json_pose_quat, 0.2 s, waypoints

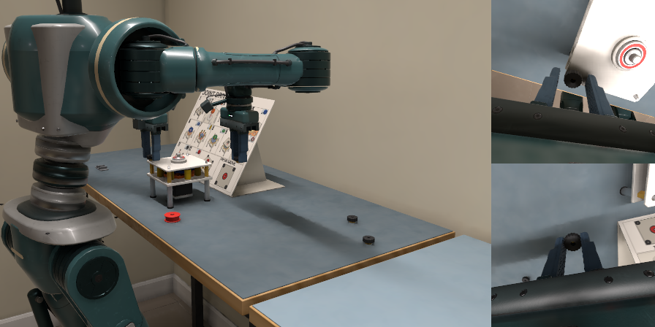R 409 -83 147, 0 0 -100, 18 98 0, 23. L 314 174 123, 0 0 -100, -5 -100 0, 39. Base. Camera -480 -1050 455, 67 71 -24, 73 -69 0
{"right": {"position": [0.409, -0.083, 0.147], "rotation": [0.001, 0.088, 0.996, 0.001], "gripper": 0.023}, "left": {"position": [0.314, 0.174, 0.123], "rotation": [0.000, -1.000, 0.023, 0.001], "gripper": 0.039}, "base": [0.000, 0.000, 0.000]}

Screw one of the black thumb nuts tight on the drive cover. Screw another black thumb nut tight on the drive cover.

{"right": {"gripper": 0.012}, "left": {"rotation": [0.000, -0.979, -0.206, 0.001]}}
